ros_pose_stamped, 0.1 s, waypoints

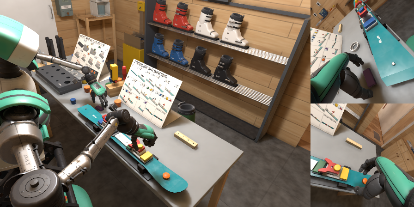R 432 -297 177, 1 1 -100, 100 1 1, 41, tips 15 19 124, 24 74 126, 6 75 125, -10 41 66, -21 39 59. L 422 283 41, 1 1 -100, -39 92 0, 78, tips 15 0 124, 23 -91 125, 6 -94 125, -10 -40 66, -22 -39 60. Base. Camera 121 -866 817, 45 71 -55, 86 -50 5
right_pose: {position: {x: 0.4316, y: -0.2971, z: 0.1770}, orientation: {x: 0.705, y: 0.709, z: 0.008, w: 0.002}}
right_gripper: {position: 0.0407}
right_thumb: {thumb_x: 0.0147, thumb_y: 0.0188, thumb_z: 0.1243}
right_index: {index_x: 0.0241, index_y: 0.0744, index_z: 0.1256}
right_middle: {middle_x: 0.0058, middle_y: 0.0746, middle_z: 0.1254}
right_ring: {ring_x: -0.0098, ring_y: 0.0405, ring_z: 0.0662}
right_little: {little_x: -0.0215, little_y: 0.0393, little_z: 0.0594}
left_pose: {position: {x: 0.4215, y: 0.2829, z: 0.0406}, orientation: {x: -0.201, y: 0.979, z: 0.002, w: 0.006}}
left_gripper: {position: 0.0780}
left_thumb: {thumb_x: 0.0151, thumb_y: 0.0004, thumb_z: 0.1243}
left_index: {index_x: 0.0235, index_y: -0.0912, index_z: 0.1252}
left_middle: {middle_x: 0.0059, middle_y: -0.0940, middle_z: 0.1251}
left_ring: {ring_x: -0.0099, ring_y: -0.0404, ring_z: 0.0661}
left_little: {little_x: -0.0216, little_y: -0.0388, little_z: 0.0599}
base: {forward: 0.0000, left: 0.0000, turn_left: 0.000}

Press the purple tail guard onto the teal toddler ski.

right_pose: {position: {x: 0.4318, y: -0.2970, z: 0.1768}, orientation: {x: 0.711, y: 0.704, z: 0.007, w: 0.003}}
right_gripper: {position: 0.0408}
right_middle: {middle_x: 0.0057, middle_y: 0.0742, middle_z: 0.1254}
right_ring: {ring_x: -0.0099, ring_y: 0.0405, ring_z: 0.0654}
right_little: {little_x: -0.0209, little_y: 0.0396, little_z: 0.0586}
left_pose: {position: {x: 0.4211, y: 0.2822, z: 0.0360}, orientation: {x: -0.205, y: 0.979, z: 0.002, w: 0.006}}
left_gripper: {position: 0.0725}
left_thumb: {thumb_x: 0.0150, thumb_y: -0.0043, thumb_z: 0.1246}
left_index: {index_x: 0.0235, index_y: -0.0897, index_z: 0.1253}
left_middle: {middle_x: 0.0059, middle_y: -0.0919, middle_z: 0.1252}
left_ring: {ring_x: -0.0100, ring_y: -0.0405, ring_z: 0.0660}
left_little: {little_x: -0.0220, little_y: -0.0398, little_z: 0.0586}
base: {forward: 0.0001, left: 0.0003, turn_left: 0.000}
